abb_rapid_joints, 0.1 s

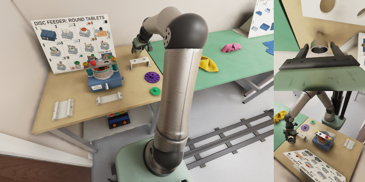R joints 20 25 12 88 11 41 148, 677 -83 66, 49 12 -86, -25 97 0, 76. Torso joints 330. Base. Camera 5 128 485, 59 -18 -79, -29 -96 0
MoveAbsJ [20.3,24.9,11.6,87.7,11.4,40.8,147.6], vmax, fine, tool0;
g_MoveTo 76.5;
Set_torso [330.4];
Set_base [0.0,0.0,0.0];

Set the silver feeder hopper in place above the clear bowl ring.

g_MoveTo 36.5;
Set_base [0.0,0.1,0.0];
